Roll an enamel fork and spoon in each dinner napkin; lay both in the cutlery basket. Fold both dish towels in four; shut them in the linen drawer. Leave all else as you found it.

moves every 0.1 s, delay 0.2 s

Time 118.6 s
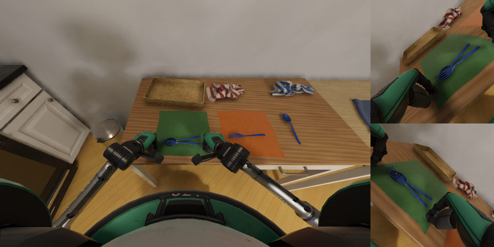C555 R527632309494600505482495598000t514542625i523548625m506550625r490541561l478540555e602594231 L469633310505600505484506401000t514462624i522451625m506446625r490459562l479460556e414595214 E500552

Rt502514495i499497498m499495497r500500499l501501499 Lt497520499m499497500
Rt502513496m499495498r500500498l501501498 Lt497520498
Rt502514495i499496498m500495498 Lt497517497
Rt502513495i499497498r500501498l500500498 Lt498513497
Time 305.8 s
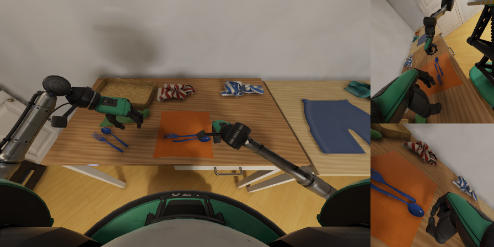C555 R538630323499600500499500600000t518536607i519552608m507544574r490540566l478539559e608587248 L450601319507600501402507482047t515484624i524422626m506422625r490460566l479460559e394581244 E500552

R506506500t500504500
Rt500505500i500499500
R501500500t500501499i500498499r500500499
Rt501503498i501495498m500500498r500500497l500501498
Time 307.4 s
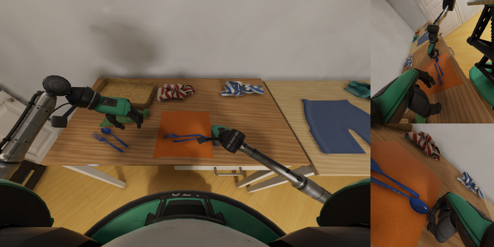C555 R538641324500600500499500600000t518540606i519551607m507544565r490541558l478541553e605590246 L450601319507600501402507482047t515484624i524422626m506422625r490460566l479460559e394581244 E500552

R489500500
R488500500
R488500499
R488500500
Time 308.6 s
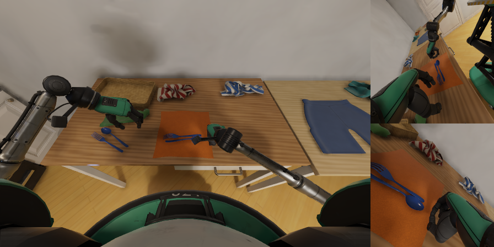C555 R534635322500600500492500600000t518540606i519551607m507545565r490543557l478542552e605590248 L450601319507600501402507482047t515484624i524422626m506422625r490460566l479460559e394581244 E500552

R504494498
R501499500499499500500
R500500500
hold
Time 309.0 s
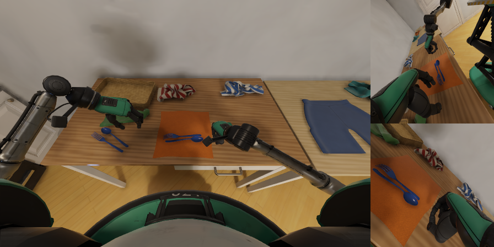C555 R537628320500600500482500598000t518540606i519551607m507545565r490543557l478542552e613583247 L450601319507600501402507482047t515484624i524422626m506422625r490460566l479460559e394581244 E500552

hold
Rt500500502i499502505m499499503
Rt500487514i497519516m499497520r500499501
Rt498466519i499538519m497522551r500498504l501499502
Rt497457514i504542512m499548556r500500504
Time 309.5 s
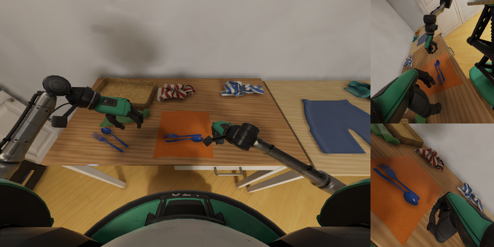C555 R538628320500600500481500598000t518540606i519551609m507544565r490543557l478542552e613583247 L450601319507600501402507482047t515484624i524422626m506422625r490460566l479460559e394581244 E500552

Rt498465505i504532502m499556538r500499503l501498506
Rt500481499i505516498m502538511r500500502
Rt500490498i503510497m502520500r500500502l500499504
Rm501512499r500500502
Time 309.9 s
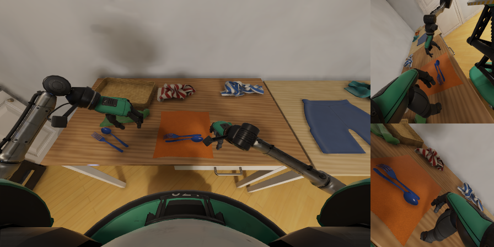C555 R538628320500600499481500598076t515498625i520596627m505583625r490542561l479540555e613583247 L450601319507600501402507482047t515484624i524422626m506422625r490460566l479460559e394581244 E500552

Rt499496499r500500502l500500502
R500500500500499500500t500505501i501500500m500497500r500499503l500500501 Lt500499500i500501500m500501500
R500500498500494500500t500511501i501495500m500488500 L503504498500501500500
R499499495500487500500t500513501i501491500m500488500 L507508495
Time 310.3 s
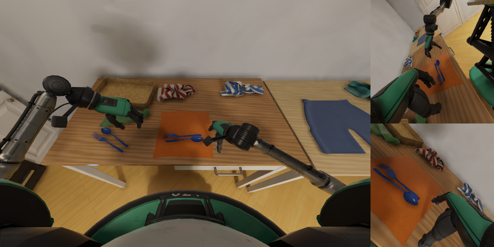C555 R538628320500600500481500598096t515489623i523602626m506605625r490541564l479539559e613583247 L450601319507600501402507482047t515484624i524422626m506422625r490460566l479460559e394581244 E500552

R498499493501483501500t500511500m500488500 L510511494500502501500
R498499493501482501500m500488500 L510511494500502501500
R498499493500482501500i500495498m500488500 L509512494500503500500
R498499494500483501500t500502498i500491499m500489500 L509512493500503500500
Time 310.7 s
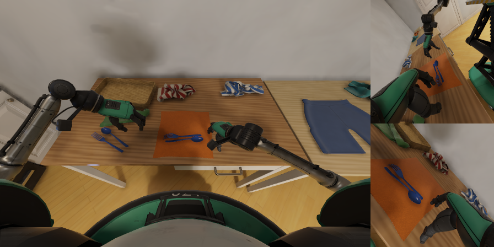C555 R537628318500600500467500594076t515501626i524592627m506592625r490540566l479539560e616579247 L453604318506600501402506483046t515484624i524423626m506423625r490460566l479460559e395582243 E500552

R498500494500483501500t500507500i500489500m500495500 L509512493
R498500493500482501500t500512500i500494500m500496500 L509511493500502500500
R498499493500482501500i500495500 L509512494500502500500
R497499494500483501500t500503500i500496500 L509511494500502501500
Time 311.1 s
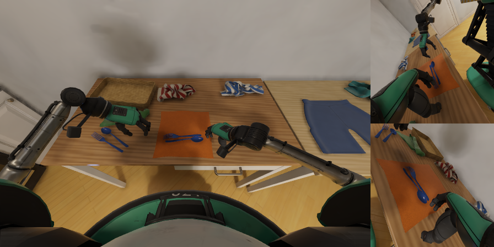C555 R536628316499600500444499583060t515506624i524584625m506579625r490540566l479539560e620573247 L456609315506600501401506487046t515484624i524423626m506423625r490460566l479460559e396584242 E500552

R497499494501483500500i500499500 L509511494500502501500
R497499493501482500500t500504500i500497500m500497500r500500499l500500499 L509511494500502500500
R498500493500482501500t500501500i500499500m501500500r499500500l501500500 L509512493500502500500
R498500493500482501500t500505500i500497500m500498500r500500499l500500499 L509512493500502500500
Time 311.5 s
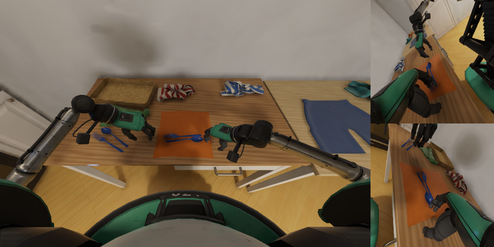C555 R535628313498600501425498567048t515514625i524578625m506577625r490540566l479539560e623568249 L460614312505600501401505489046t515484624i524423626m506423625r490460566l479460559e397585241 E500552

R498500493500482501500t499500500i499500500m500502500r500500501l500500501 L509511494500503500500
R497500493500483501500i500501500 L509511494
R498500494500483500500t500499500i500501500 L509511493500502501500
R498499494500482500500t500499500 L509512492500502501500
